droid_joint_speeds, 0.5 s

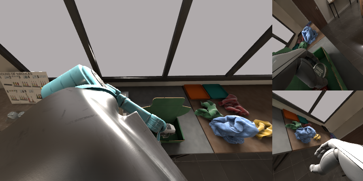R joints 21 55 -40 126 21 -73 56, 422 -256 1113, 9 0 -100, 100 -1 9, 32, tips 15 23 124, 21 70 125, 4 70 125. L joints 18 39 -68 113 1 -58 54, 322 112 953, 0 0 -100, -93 37 0, 51, tips 15 -11 124, 21 -76 125, 4 -77 126. Torso joints 543. Base. Head 57 49. Camera 59 66 1598, 36 55 -75, 84 -54 0

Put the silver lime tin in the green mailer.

[0.00, 0.00, 0.00, 0.00, 0.00, 0.00, 0.00, 0.67, 0.000, 0.000, 0.000, 0.000, 0.000, 0.000, 0.000, 0.000, 0.000, -0.12, -0.03, -0.01, -0.21, -0.15, 0.21, 0.06, 0.62, 0.000, 0.000, 0.000, 0.000, 0.000, 0.000, 0.000, 0.000, 0.000, 0.000, 0.000, 0.000, 0.000, 0.00, 0.00]
